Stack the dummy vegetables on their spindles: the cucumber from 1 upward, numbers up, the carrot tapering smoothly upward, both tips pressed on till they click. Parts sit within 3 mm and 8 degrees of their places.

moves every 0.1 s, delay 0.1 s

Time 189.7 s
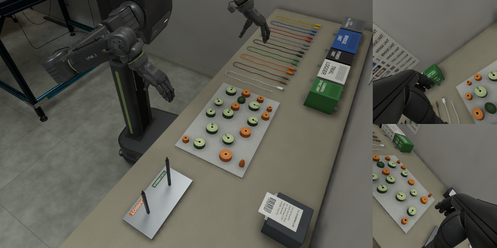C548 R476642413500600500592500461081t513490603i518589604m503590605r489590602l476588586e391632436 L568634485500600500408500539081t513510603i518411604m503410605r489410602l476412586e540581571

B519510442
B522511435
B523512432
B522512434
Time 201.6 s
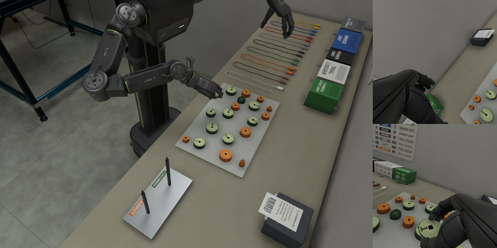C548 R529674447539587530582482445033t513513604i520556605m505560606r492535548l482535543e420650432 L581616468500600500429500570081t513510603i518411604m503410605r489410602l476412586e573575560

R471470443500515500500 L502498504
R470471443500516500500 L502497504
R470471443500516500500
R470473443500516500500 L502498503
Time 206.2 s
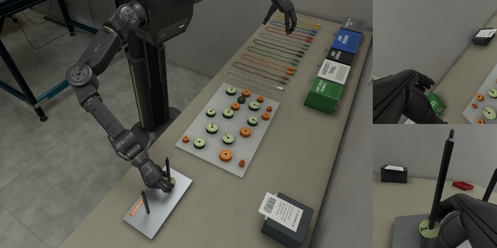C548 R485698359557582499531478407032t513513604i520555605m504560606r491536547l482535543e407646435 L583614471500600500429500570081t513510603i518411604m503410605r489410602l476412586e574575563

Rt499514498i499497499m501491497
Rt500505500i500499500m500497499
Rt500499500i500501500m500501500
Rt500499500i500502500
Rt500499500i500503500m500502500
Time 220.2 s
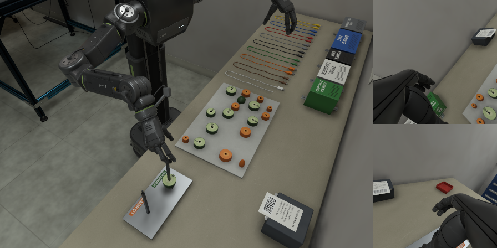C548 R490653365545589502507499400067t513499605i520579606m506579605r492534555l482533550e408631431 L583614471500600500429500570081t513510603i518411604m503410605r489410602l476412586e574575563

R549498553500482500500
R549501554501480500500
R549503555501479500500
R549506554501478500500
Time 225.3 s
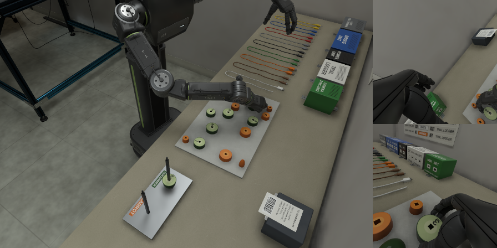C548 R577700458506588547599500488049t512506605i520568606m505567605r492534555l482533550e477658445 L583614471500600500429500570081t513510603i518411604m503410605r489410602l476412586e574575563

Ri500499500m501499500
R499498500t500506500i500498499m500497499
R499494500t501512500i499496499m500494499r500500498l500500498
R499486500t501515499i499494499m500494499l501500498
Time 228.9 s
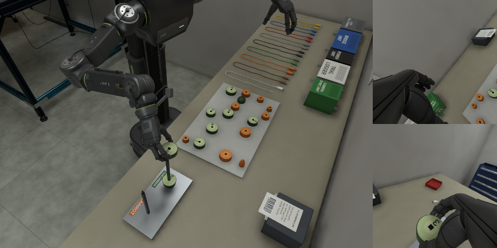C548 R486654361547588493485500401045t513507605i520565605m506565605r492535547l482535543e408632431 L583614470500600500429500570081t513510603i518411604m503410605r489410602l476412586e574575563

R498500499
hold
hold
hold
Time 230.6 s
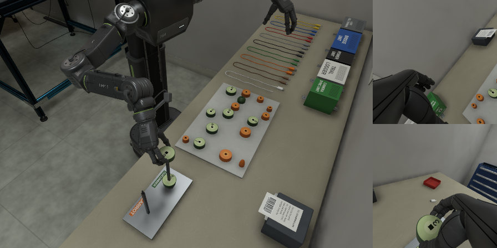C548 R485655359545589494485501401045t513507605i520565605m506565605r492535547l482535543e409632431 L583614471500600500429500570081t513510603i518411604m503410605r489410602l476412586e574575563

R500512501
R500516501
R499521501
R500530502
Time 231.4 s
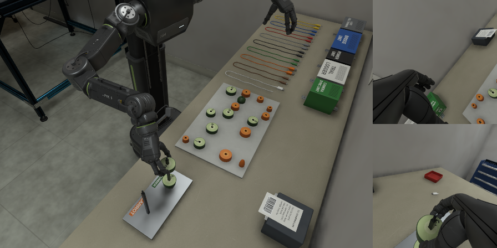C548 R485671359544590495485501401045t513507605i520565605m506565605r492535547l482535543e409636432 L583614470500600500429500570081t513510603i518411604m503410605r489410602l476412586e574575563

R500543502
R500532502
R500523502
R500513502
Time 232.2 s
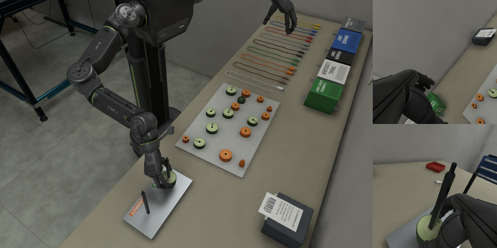C548 R485690359544590495485501401045t512508605i520565605m506565605r492535547l482535543e410641432 L583614470500600500429500570081t513510603i518411604m503410605r489410602l476412586e574576563

Rt501510499i499495499m499495499r500501500
Rt500503500i500498500m500498500
Rt500499500i500501500m500501500r500499500
Rt500499500i500501500r500499500
Rt500498500i500502500m500502500
Rt500498500i500502500m500502500
Rt500495500i500507500m500507500r500500501l500500501
Rt500492500i500512500m500512500l501498502
Rt500494500m500510500r500499505l500499503
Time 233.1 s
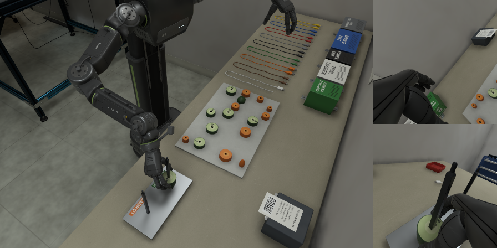C548 R485690359544590495485501401056t512503605i520571606m505571605r492535548l482535543e410641432 L583614471500600500429500570081t513510603i518411604m503410605r489410602l476412586e574576563

Rt500499500r500499504
R499497501l500499505
R500490501r500500502
R500480502
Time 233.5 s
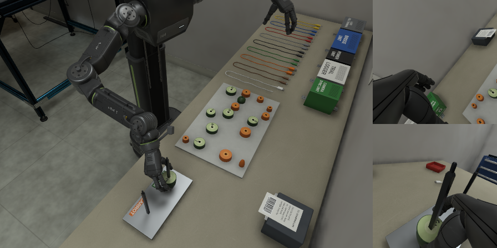C548 R485689359544590495485501401067t512500605i520579605m506579605r492534552l482533548e410641432 L583614471500600500429500570081t513510603i518411604m503410605r489410602l476412586e574576563

R500466502r500500502
R500453502r500500502
R499440501l500500501
R500432502
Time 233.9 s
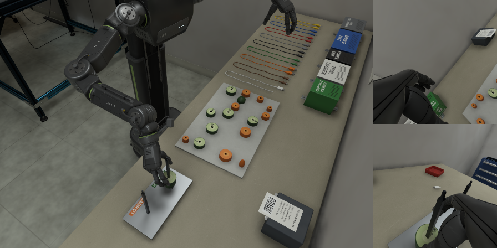C548 R485679359544590495485501401067t512500605i520579605m506579605r492533555l482532550e409639432 L583614470500600500429500570081t513510603i518411604m503410605r489410602l476412586e574576563

R501428504
R504431508500499500500e505482495
R513448524499495498500
R523469540498490495500
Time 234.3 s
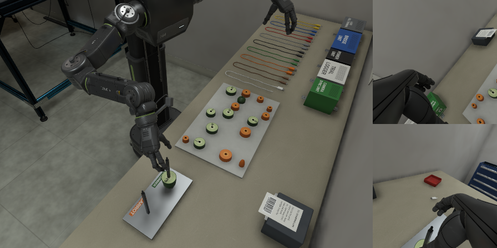C548 R486657360544590495486501401067t512500605i520579605m505579605r492534555l482532550e409633431 L583614470500600500429500570081t513510603i518411604m503410605r489410602l476412586e574575563

R530489551497485492500
R533501556496481490500
R534510558496480490500
R535516560497479492500
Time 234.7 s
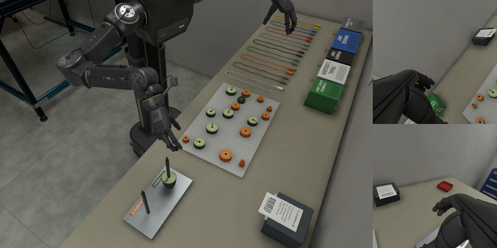C548 R496653375551586499501498400067t512500605i520579605m505579605r492534555l482532550e406631432 L583614471500600500429500570081t513510603i518411604m503410605r489410602l476412586e574575563

R536522560498480496500
R537526560499481499500
R537530559500483502500
R536532558500484504500
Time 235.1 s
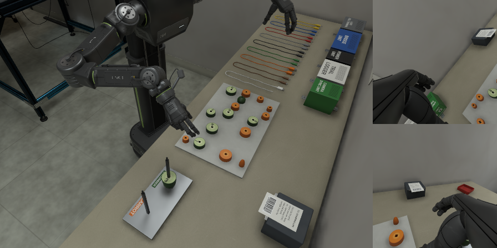C548 R507660394554584507522494403067t512500605i520579605m505579605r492534555l482532550e405633433 L583614471500600500429500570081t513510603i518411604m503410605r489410602l476412586e574575563

R535535556501485505500e526521494
R534537555501486506500
R533539553501487506500
R531543550501488505500
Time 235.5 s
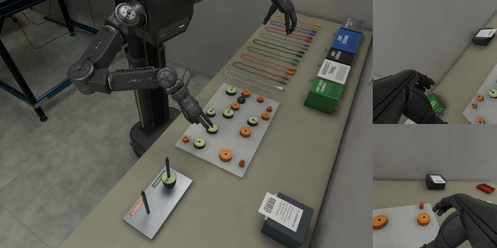C548 R518671411547587516537497407067t512500605i520579605m505579605r492534555l482532550e412640431 L583614471500600500429500570081t513510603i518411604m503410605r489410602l476412586e574575563

R525547540501490504500
R518549530501491502500
R510544519501494501500
R505535511
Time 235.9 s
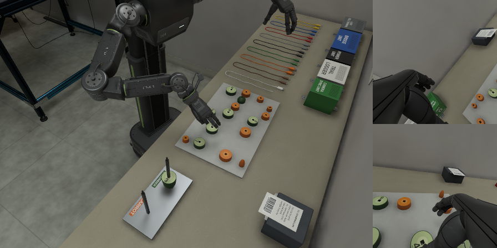C548 R526686423541588522548500412067t512500605i520579605m505579605r492534555l482532550e420649432 L583614471500600500429500570081t513510603i518411604m503410605r489410602l476412586e574575563

R501522505
R500511502500499500500
hold
R500501501
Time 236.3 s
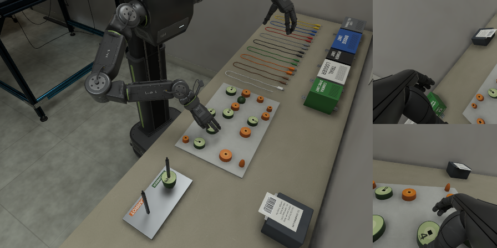C548 R527694425541588523550500413067t512500605i520579605m505579605r492534555l482532550e421653433 L583614471500600500429500570081t513510603i518411604m503410605r489410602l476412586e574575563

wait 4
R499499500
hold
hold
hold
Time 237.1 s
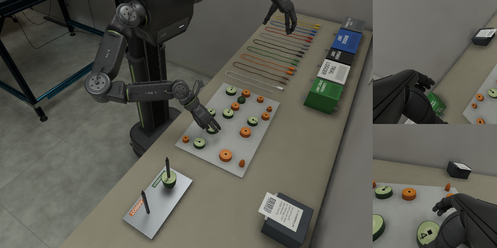C548 R527694425541588523550500413067t512500605i520579605m505579605r492534555l482532550e421653433 L583614471500600500429500570081t513510603i518411604m503410605r489410602l476412586e574575563

hold
R500508500t500503500i500496500m500495500
R500515500
R500518500t500503500i500496500m500495500e502505502
R499516500t500503500i500495500m500495500e502504501
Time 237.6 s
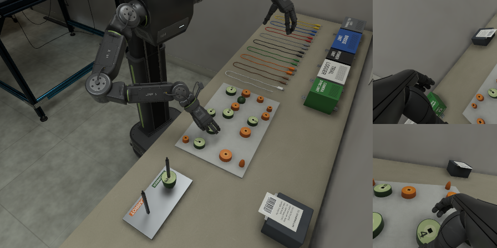C548 R527697424541588524550500413060t512502605i520576605m505575605r492534555l482532550e421654433 L583614471500600500429500570081t513510603i518411604m503410605r489410602l476412586e574575563

R499510501t500503500m500495500
Rt500503500i500495500m500495500
Rt500503500i500495500m500495500
Rt500503500i500495500m500495500
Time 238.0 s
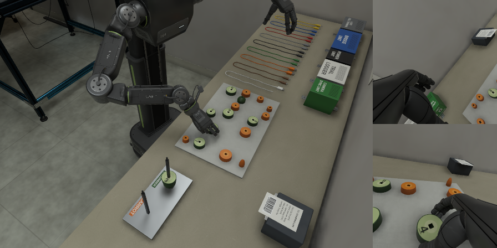C548 R527700424541588523550500413052t512506605i520570605m505569605r492534555l482532550e422655434 L583614471500600500429500570081t513510603i518411604m503410605r489410602l476412586e574576563

Rt500503500i500495500m500495500
Rt500499500i500495500m500501500
Ri500499500m500499500
Rt500505500i499499500m500497500l501500499
Rt501512499i499497499m500494499r500500498l501500498
Rt501516499i499494499m500494498
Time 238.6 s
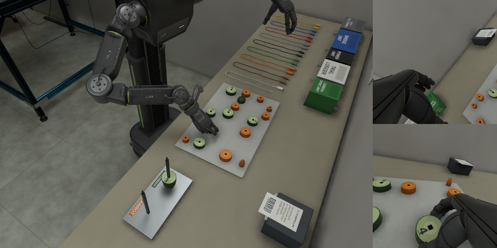C548 R527700424541588523550500413048t512505605i520566606m505566605r492534555l482532550e422655434 L583614471500600500429500570081t513510603i518411604m503410605r489410602l476412586e574576563

Rt501514499m500494498r500500497l501500498
Rt500514499i500492499m500492498l501500498
R500494501r500500498
R500487501r500500498l500500498
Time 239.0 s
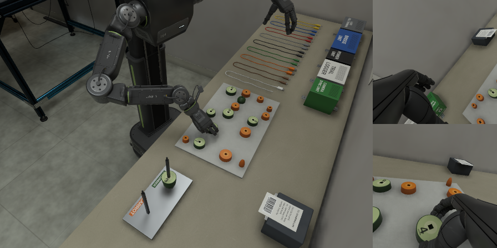C548 R527700424541588523550500413046t513507605i520565605m506566605r492533552l483532548e422655434 L583614471500600500429500570081t513510603i518411604m503410605r489410602l476412586e574576563

R499475500
R498464498500501500500r500500498l500500498
R494453492500503500500
R489446484500505500500
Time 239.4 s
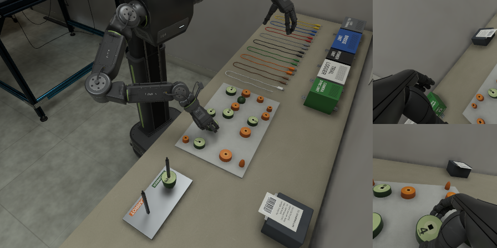C548 R527694424541588523550500413045t512507605i521565605m506565605r492533550l483533545e421652433 L583614471500600500429500570081t513510603i518411604m503410605r489410602l476412586e574576563

R481446473500506500500r500501498l500501499
R475449464500507500500
R471454458500508500500
R469458454500510500500t502515499r499501499l500501499e480472499
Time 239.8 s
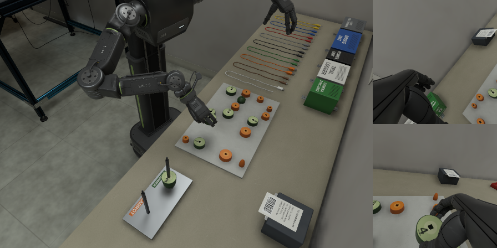C548 R522678416542588521544500410045t512507605i521565605m506565605r492534548l482533544e417645431 L583614471500600500429500570081t513510603i518411604m503410605r489410602l476412586e574576563

R468461452500510500500
R467462450499511500500
R466465449500511500500
R465469448500511500500
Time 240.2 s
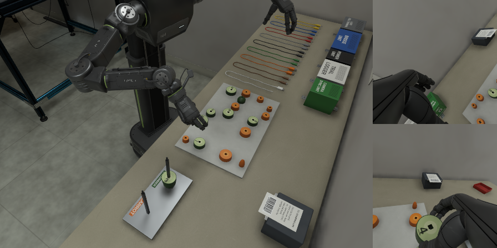C548 R512665401544588516534500406045t513507605i521565605m506565605r491535547l482534543e410636431 L583614471500600500429500570081t513510603i518411604m503410605r489410602l476412586e574576563

R464473446500510500500
R464477446499510500500
R463481444499510500500
R463486445499509500500
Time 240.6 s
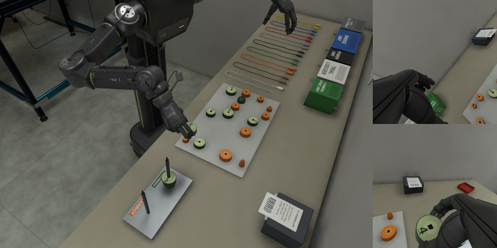C548 R501656383546588512524501403045t513507605i521565605m506565605r491535547l482534543e407632432 L583614471500600500429500570081t513510603i518411604m503410605r489410602l476412586e574576563

R465492449499508500500
R469496455499506500500
R476502465
R484505476
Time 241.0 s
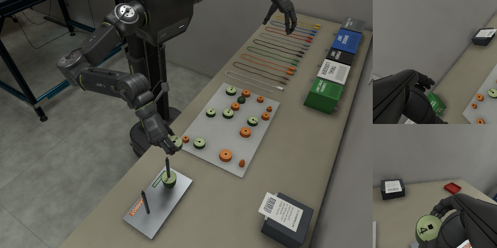C548 R490653366547588507515500401045t513507605i521565605m506565605r491535547l482534543e406631432 L583614470500600500429500570081t513510603i518411604m503410605r489410602l476412586e574576563

R491505487
hold
R498501499
hold
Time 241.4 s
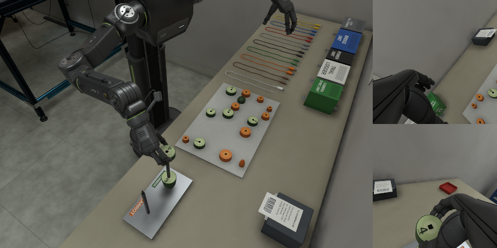C548 R485654360547588507514500401045t513507605i521565605m506565605r491535547l482534543e407631431 L583614470500600500429500570081t513510603i518411604m503410605r489410602l476412586e574576563

R500499501500501500500
R500499502
hold
hold
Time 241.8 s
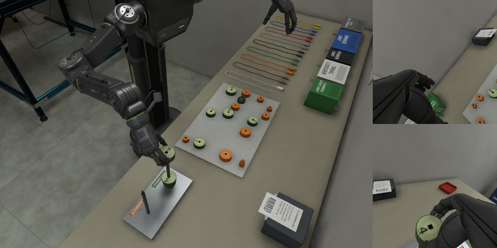C548 R485655359547588506513500401045t513507605i521565605m506565605r491535547l482534543e407631431 L583614471500600500429500570081t513510603i518411604m503410605r489410602l476412586e574576563

R499500500500499501500
R499501498500498501500
R500504499t500515499r500501499l500501499
R500507500
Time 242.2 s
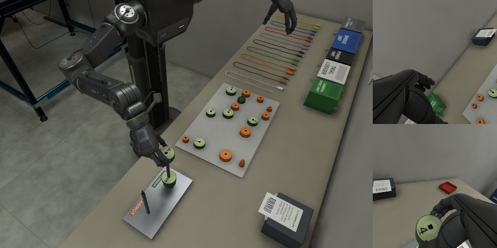C548 R485655359546588507514500401045t513507605i521565605m506565605r491535547l482534543e408631431 L583614471500600500429500570081t513510603i518411604m503410605r489410602l476412586e574576563

R500510501
R500512502
R500515502
R500518502e499502501
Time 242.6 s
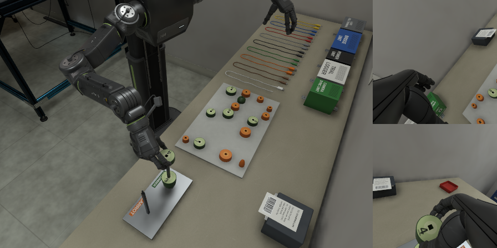C548 R485659359546589507515500401045t512507605i521565605m506565605r491536546l482535542e408632431 L583614471500600500429500570081t513510603i518411604m503410605r489410602l476412586e574576563

R500525501
R499532501
R499540501
R499545501
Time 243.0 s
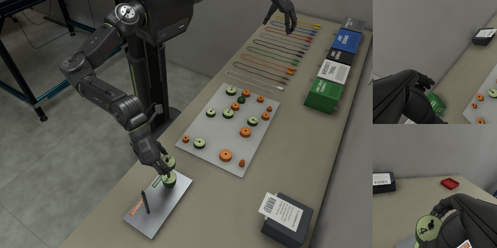C548 R485667359546589507514501401045t512507605i521565605m506565605r491536546l482535542e407633432 L583614471500600500429500570081t513510603i518411604m503410605r489410602l476412586e574576563

R500544501
R500539502
R500529502
R500520502
